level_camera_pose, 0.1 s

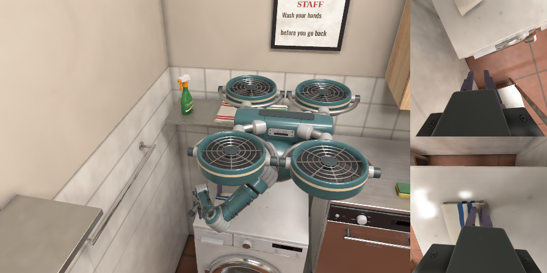R 17 1349 1385, -4 99 -11, 31 12 94, 12. L -68 1240 1099, -1 98 18, 84 11 -53, 24. Camera 2225, -3 56 83, 100 5 0
R504837596496599489531512594012 L483810525499598518584511447024

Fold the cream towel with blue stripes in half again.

R504837596497600492531509595006
